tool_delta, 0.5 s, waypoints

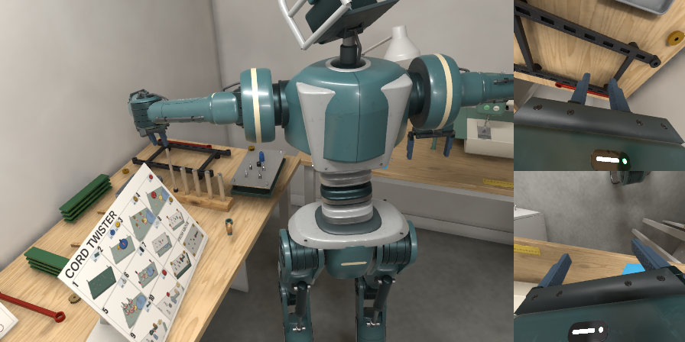R 508 758 1192, 0 100 0, -100 0 -3, 110. L -420 760 1391, 8 96 28, -96 0 27, 34. Base. Camera 869, -4 55 83, 100 7 0

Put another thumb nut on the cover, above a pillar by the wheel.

R500500500 L540574503478486441500 B500500500
